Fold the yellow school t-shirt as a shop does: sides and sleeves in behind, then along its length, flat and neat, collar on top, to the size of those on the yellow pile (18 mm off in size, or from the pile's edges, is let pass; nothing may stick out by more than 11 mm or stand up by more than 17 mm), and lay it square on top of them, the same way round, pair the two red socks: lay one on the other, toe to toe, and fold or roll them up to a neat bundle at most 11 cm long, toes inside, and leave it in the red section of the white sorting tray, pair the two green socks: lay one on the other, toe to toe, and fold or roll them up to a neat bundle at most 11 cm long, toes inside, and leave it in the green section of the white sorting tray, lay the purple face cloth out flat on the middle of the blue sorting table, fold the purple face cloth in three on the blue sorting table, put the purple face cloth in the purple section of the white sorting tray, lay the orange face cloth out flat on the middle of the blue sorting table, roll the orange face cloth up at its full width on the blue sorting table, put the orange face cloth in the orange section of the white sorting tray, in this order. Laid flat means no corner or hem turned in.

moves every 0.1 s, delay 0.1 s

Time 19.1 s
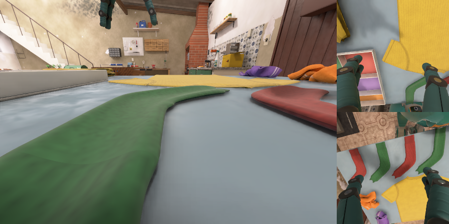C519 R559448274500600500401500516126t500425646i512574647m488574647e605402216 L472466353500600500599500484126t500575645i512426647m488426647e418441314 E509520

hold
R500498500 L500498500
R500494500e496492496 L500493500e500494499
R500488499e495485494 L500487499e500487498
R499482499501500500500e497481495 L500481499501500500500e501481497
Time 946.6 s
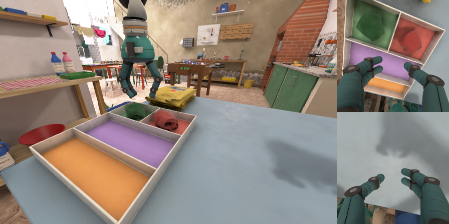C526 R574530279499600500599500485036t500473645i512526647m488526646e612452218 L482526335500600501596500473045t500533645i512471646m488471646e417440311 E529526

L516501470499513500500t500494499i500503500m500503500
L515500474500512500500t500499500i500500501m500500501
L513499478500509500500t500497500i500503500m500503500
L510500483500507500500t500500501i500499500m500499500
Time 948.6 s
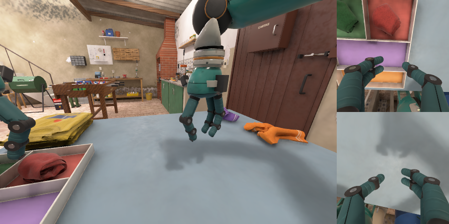C517 R514534316500600499579500561036t500473645i512526647m488526646e584455301 L427529284500600500596500529040t500529646i512472646m488472646e384442230 E482518

hold
hold
hold
hold
hold
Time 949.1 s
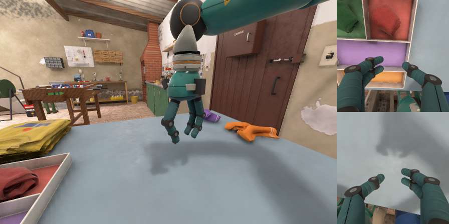C517 R509534317500600499576500564036t500473645i512526647m488526646e581456305 L424529281500600500594500533040t500529646i512472646m488472646e384443224 E480517

hold
B500497500
B500493500
B501488500
B501484500
B502480500
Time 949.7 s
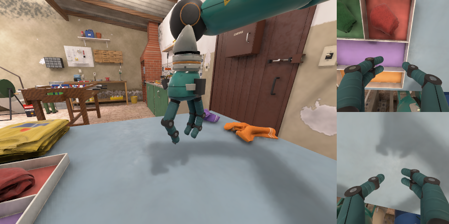C517 R510534317500600499576500564036t500473645i512526647m488526646e581456305 L424529281500600500594500533040t500529646i512472646m488472646e384443225 E480517

B502476500
B502473500
B502470500
B502468500
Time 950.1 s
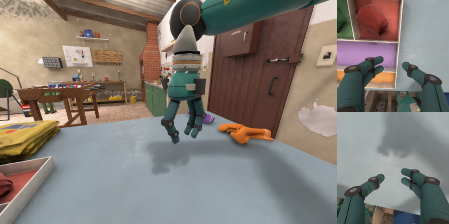C517 R509534317500600499576500564036t500473645i512526647m488526646e582456306 L424529281500600500594500533040t500529646i512472646m488472646e386443225 E480517

B503466500
B503464500
B503463500
B503462500
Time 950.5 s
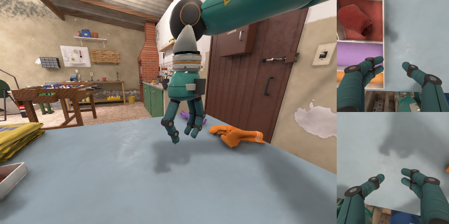C517 R510534317500600499576500564036t500473645i512526647m488526646e583456306 L424529281500600500594500533040t500529646i512472646m488472646e386443225 E480517

B503461500
B502461500
B502463500
B503464500
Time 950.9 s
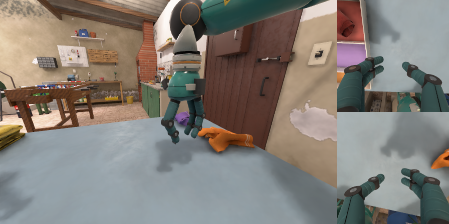C517 R509534317500600499576501564036t500473645i512526647m488526646e582456305 L424529281500600500594500533040t500529646i512472646m488472646e386443225 E480517

B503465500
B503467500
B502470500
B502472500
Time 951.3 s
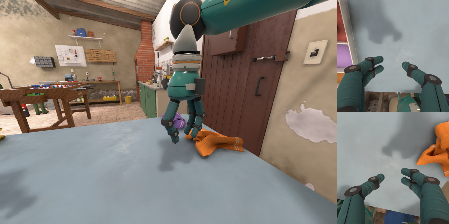C517 R509534317500600499576501564036t500473645i512526647m488526646e582456305 L424529281500600500594500533040t500529646i512472646m488472646e385443225 E480517

B502476500
B502479500
B501483500
B501487500
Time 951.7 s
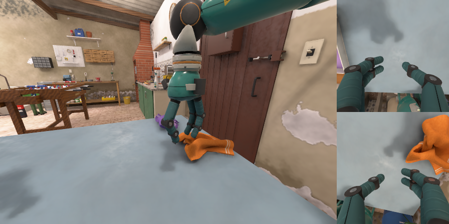C517 R509534317500600499576501564036t500473645i512526647m488526646e580456305 L424529281500600500594500533040t500529646i512472646m488472646e384442224 E480517

B500491500
hold
hold
hold
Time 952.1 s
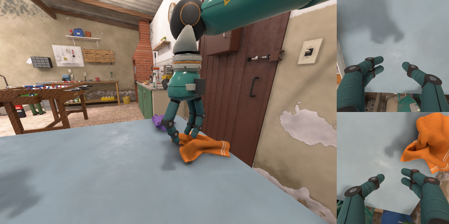C517 R509534317500600499576501564036t500473645i512526647m488526646e580456305 L424529281500600500594500533040t500529646i512472646m488472646e384443224 E480517

hold
hold
R501500501t500499500i500501500m500501500
R499499507502501501500t500493500i500507500m500507500
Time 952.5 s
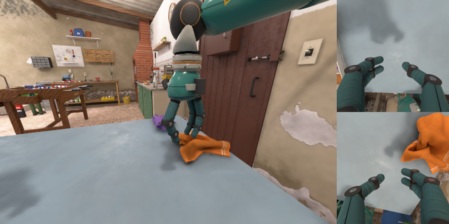C517 R509534317500600499576501564036t500473645i512526647m488526646e581456305 L424529281500600500594500533040t500529646i512472646m488472646e384443224 E480517

R498497514503503502500
R497494521505505502500
R496493527507505503500
R496493531508506504500
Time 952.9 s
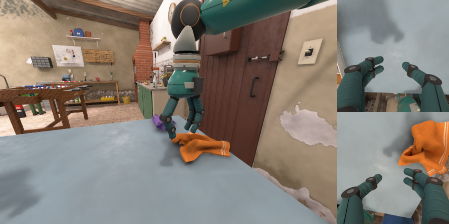C517 R509532324498600505580499560049t500466645i512532647m488532647e581455305 L424529281500600500594500533040t500529646i512472646m488472646e384443224 E480517

R496494532508506504500
R496495532508506503500
R496497532508506503500
R496497532508506504500
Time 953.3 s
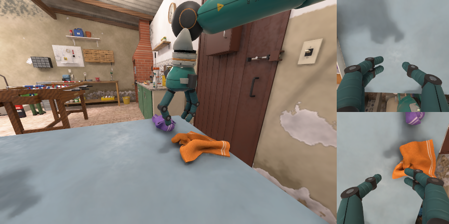C517 R507530338493598517585497553050t500466645i512533647m488533646e580456305 L424529281500600500594500533040t500529646i512472646m488472646e384443224 E480517

R496497532508506504500t500496500i500504500m500504500
R496498533508505504500t500495500i500505500m500505500e494501501
R495500533508505504500e493502502
R494500534508504505500e493505502
